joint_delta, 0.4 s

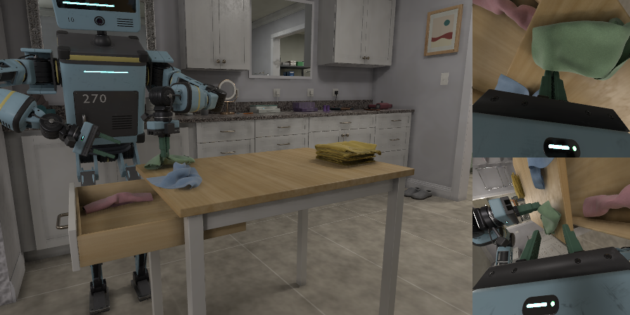R joints 109 44 -119 114 36 4 -63, 434 -23 846, 15 90 -42, 0 -42 -91, 44. L joints 90 34 -75 103 69 -94 88, 484 144 821, 0 -1 -100, -38 93 -1, 3. Torso joints 406. Base. Camera 1630 -150 1017, -87 45 -18, 46 89 -1

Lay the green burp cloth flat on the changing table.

R478537530516496535495498 L505560575576576484577503 B500500500
